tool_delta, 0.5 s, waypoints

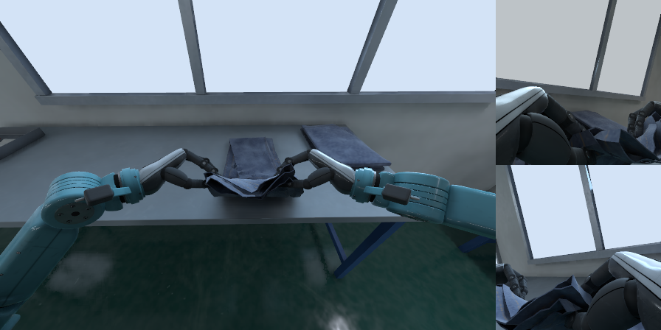R 73 258 258, -89 46 -3, -20 -31 93, 3, tips 12 39 124, 19 55 125, 4 58 125. L -74 255 258, 89 46 0, -17 31 -94, 1, tips 15 -35 125, 21 -50 125, 9 -52 127. Base. Head 0 40. Camera 490, 0 64 77, 100 0 0

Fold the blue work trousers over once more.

R498501496501501502497t506527488i501484493m501491496 L498502496499500498499t504467485i498517491m496512493 B500500500
